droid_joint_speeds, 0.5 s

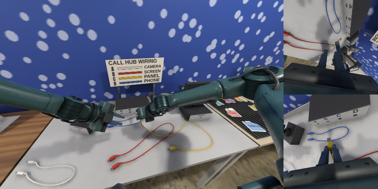R joints 105 40 -121 113 -119 38 82, 507 -88 97, 48 37 -80, 22 -93 -30, 14. L joints 134 22 -147 119 -139 -2 9, 444 16 167, 29 -65 -71, 62 -44 65, 21. Torso joints 356. Base. Camera 117 -18 505, 83 -17 -53, -20 -98 0

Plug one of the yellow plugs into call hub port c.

[-0.17, -0.41, -0.05, -0.41, -0.23, 0.44, 0.31, 1.00, -0.02, 0.00, 0.01, 0.00, 0.00, 0.01, -0.01, 0.81, 0.004, 0.000, 0.000, 0.000]
